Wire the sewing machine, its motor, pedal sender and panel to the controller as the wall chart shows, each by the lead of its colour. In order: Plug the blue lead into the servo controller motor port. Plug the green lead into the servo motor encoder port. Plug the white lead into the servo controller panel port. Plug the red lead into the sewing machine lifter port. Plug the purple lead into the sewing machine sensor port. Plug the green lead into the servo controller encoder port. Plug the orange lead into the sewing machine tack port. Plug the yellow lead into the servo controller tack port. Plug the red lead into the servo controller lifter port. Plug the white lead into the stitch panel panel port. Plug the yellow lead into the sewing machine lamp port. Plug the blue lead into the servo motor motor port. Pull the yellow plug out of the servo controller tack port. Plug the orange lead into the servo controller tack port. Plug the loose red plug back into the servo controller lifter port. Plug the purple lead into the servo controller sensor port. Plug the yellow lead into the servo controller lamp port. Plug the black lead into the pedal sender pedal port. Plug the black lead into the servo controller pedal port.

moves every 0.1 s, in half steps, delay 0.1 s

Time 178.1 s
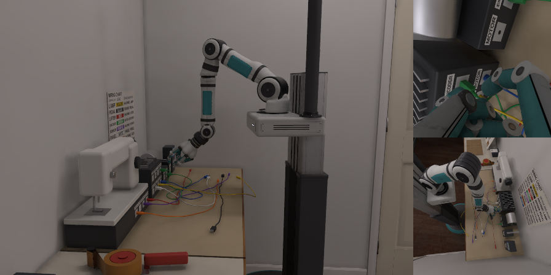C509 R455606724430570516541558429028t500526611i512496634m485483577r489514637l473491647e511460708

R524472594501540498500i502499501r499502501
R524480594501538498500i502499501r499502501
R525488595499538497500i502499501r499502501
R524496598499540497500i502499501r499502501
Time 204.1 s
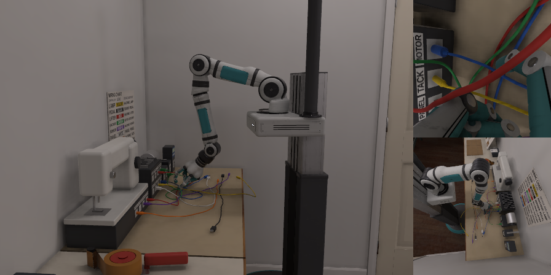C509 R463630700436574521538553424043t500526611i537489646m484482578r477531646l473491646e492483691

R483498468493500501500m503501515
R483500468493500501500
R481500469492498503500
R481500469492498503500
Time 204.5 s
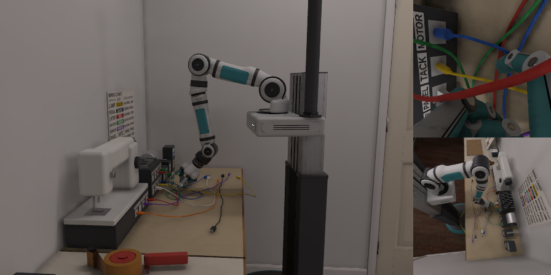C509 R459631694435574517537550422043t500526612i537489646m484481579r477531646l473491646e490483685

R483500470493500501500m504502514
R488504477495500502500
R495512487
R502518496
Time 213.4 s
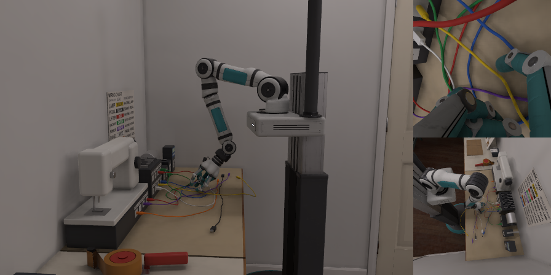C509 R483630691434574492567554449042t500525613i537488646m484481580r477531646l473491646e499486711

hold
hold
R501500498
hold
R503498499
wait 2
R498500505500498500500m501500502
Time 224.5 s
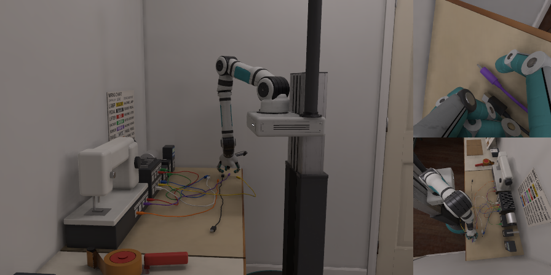C509 R529630776506575566436554445043t500526611i537488647m485481577r477531647l473491646e524482736

Ri498500500m501500504r501498500
hold
Ri496501499m501500504r503496499
R502498501i496502499
Ri496502499r503496499
Ri496502499r503496499
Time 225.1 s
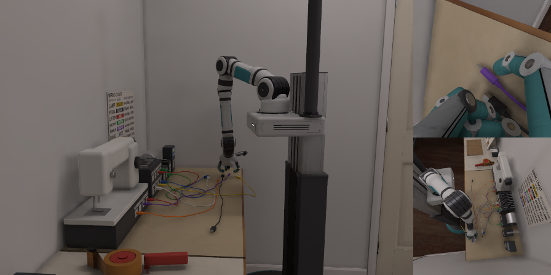C509 R530630776506575566436554445040t500526611i532490646m485482577r480527646l473491646e524482737

Ri496501499r503496499
Ri496501498r503496498
Ri496501498m501500504r503496498
Ri496501498
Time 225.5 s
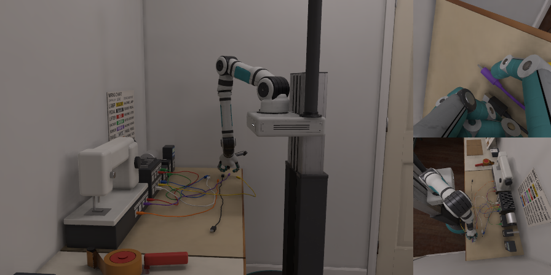C509 R530630776506575566436554445036t500526611i528491644m485481576r484522644l473491646e524482737

Ri496501498r503497498
Ri496501498r503497498
R501500498500502500500i496501498r503497498
R500512500500504500500i496501498r502496498
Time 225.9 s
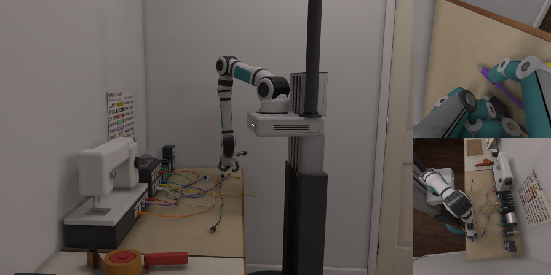C509 R530630776506575566436554445033t500526611i524492642m485482577r486520642l473491646e524482737

R498522504502508501500i496501498r502496498
R498526504i496501498r502496498
R499524502500504500500i496501498r502497498
R499520502500504500500i496502498r503497498
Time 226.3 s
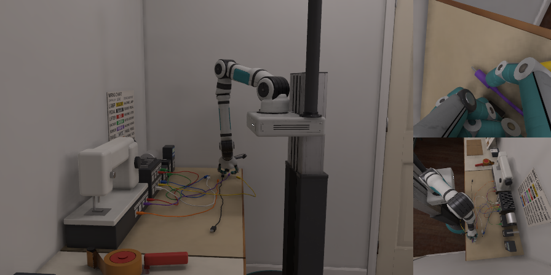C509 R529635777508574566434554448030t500526611i519493640m485481576r489515640l473491646e523486737

R500516500i496502498m501500504r503497498
R502516501i496501498r502500500
R503518499i496501498m501500504
R504518500i496501498
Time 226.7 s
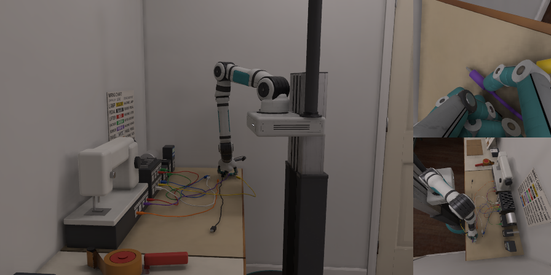C509 R528638777509574567433554449026t500526611i514495637m485482577r488505635l473491646e522490737

R504516502i496501498
R505514502i496501497
R505514502i496501497r502506502
R506514501i497501497
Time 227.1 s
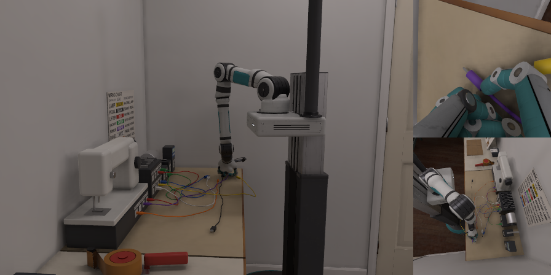C509 R528639777508574567432553449026t500526611i510496634m485482576r486501633l473491646e522491738

Ri497501497m501500504
Ri497501497
Ri497501497
Ri497501497r503506504
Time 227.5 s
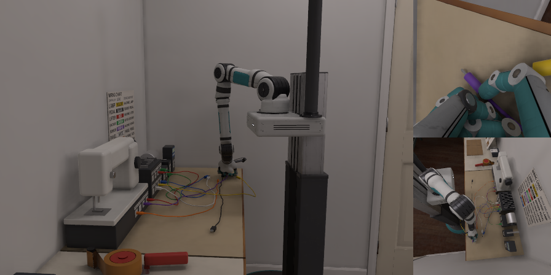C509 R529639777508574567432553449027t500526611i507497631m485482576r485499631l473491646e522491738

R504510502i497501497r502505503
Ri497501497
Ri497501497
Ri497501497
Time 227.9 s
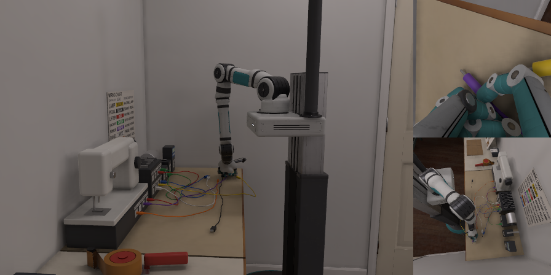C509 R529639777508574566432553449027t500526611i503499628m485482576r485497630l473491646e522491738

Ri497501497
Ri493503492m502500509r502504502
hold
Ri494502492
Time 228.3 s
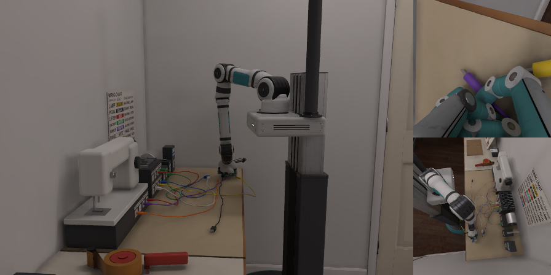C509 R529640777508574566433553449028t500526610i501499625m485482577r484497630l473491646e522491738

Ri494502492m502500509r502505503
hold
Rr501504502
Ri494503492
R504500500
R504494500
R503486499m502500509
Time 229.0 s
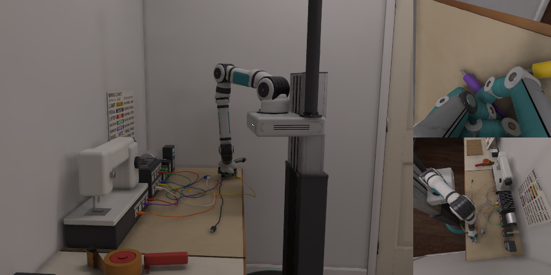C509 R529639777509574566433554449028t500526609i500499625m485482577r484498630l473491646e522491738

R503480499i494503492
R502474501r500501501
R503474499r500501501
R503482499
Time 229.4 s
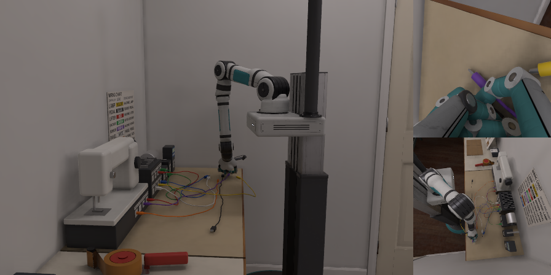C509 R529635777509574566433554449027t500526610i500500625m485482577r485500631l473491646e522488737

Ri494502492
hold
Ri494502492
Ri490504487m503502516
R501506498
R501514498i490504487
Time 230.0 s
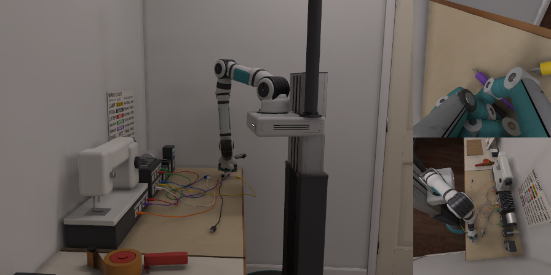C509 R529634777510574566433554449027t500526610i499500624m485481577r485501632l473491646e523486737

R499516497
R498514499
R500508500
hold
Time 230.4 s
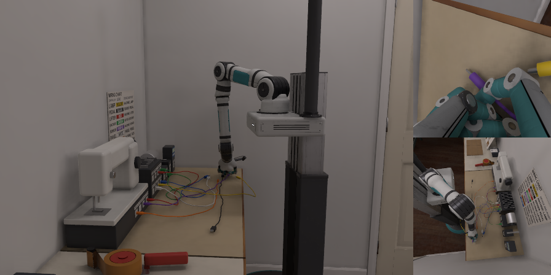C509 R529638777510574566433554449028t500527609i499500624m485482577r485501632l473491646e522489737

Ri490504487
hold
Ri492503498r514500500
Ri511497510r500520509
Ri513496511r499519509
Ri514496511m503502515r499521508
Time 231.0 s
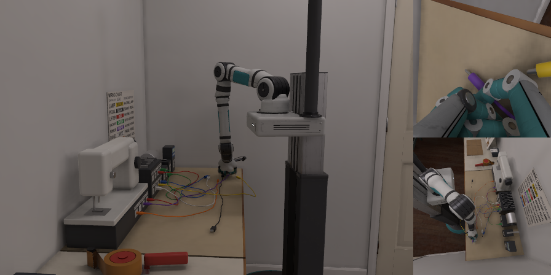C509 R529637777509574566433554449026t500525612i502499629m485481578r487506637l473491646e522489737

Ri515495510r500521508
Ri516495509m503502514r500521507
Ri516495508r500522507
Ri516495506
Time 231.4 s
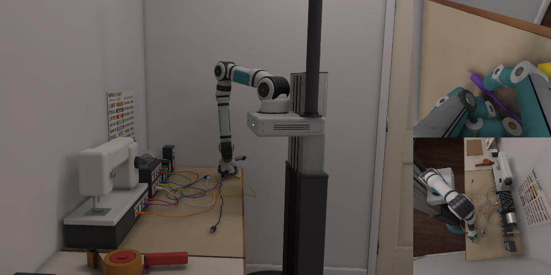C509 R529637777509574567432554450028t500525612i518494641m485481579r487511638l473491646e522489737

Ri514495504r500522507
Ri513496502
Ri514497502r500522506
Ri516498502
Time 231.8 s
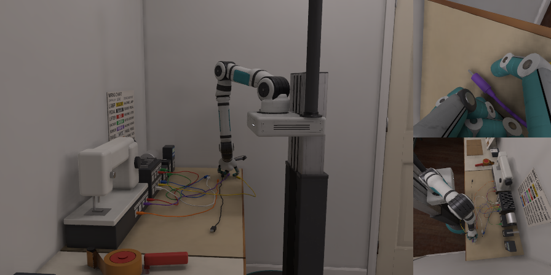C509 R529636777509574567432554450029t500525613i532488646m485481579r487513639l473491646e522488737

Ri518500502r500522506
Ri504502501m501500504r500508503
R500498496499504497500i501503501m501500504r500505502
R502480496499508497500i500502501
